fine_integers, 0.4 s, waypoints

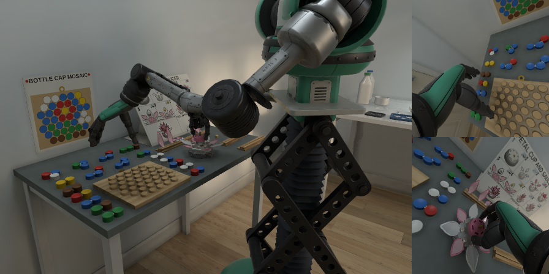R 303 -288 83, -1 -5 -100, 79 -62 2, 29, tips 15 16 124, 16 74 125, 6 45 62, -10 42 56, -22 42 51. L 550 14 166, 0 0 -100, -100 0 0, 96, tips 15 12 123, 21 -106 124, 4 -106 125, -13 -107 122, -28 -104 102. Base. Camera 279 882 476, 0 -95 -32, -100 0 1
30288,-28809,8276,27875,13593,-412,2875,1514,1558,12425,1573,7373,12535,619,4493,6249,-986,4203,5600,-2211,4228,5093,54964,1447,16593,22202,-22197,-37,9600,1511,1200,12309,2107,-10568,12422,401,-10623,12529,-1250,-10687,12155,-2812,-10440,10220,0,0,0

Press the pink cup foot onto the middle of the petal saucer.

30242,-28889,7487,27874,13646,-405,1324,1814,3658,12025,1787,5285,12031,621,4495,6240,-995,4219,5592,-2178,4230,5080,54932,1428,16591,22226,-22197,-18,9600,1511,1200,12309,2107,-10568,12422,401,-10623,12529,-1250,-10687,12155,-2812,-10440,10220,14,7,-1
